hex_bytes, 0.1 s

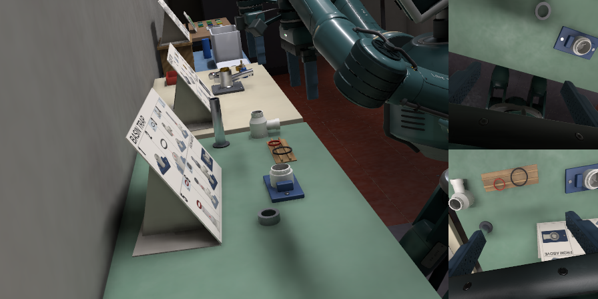R 50 269 1451, 0 100 0, 14 0 -99, 110. L 120 267 1044, 0 100 0, -14 0 99, 110. Base. Camera 569, -5 34 94, 99 15 0

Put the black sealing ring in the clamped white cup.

80080080080080080000080080080080080080000086B83A7EF
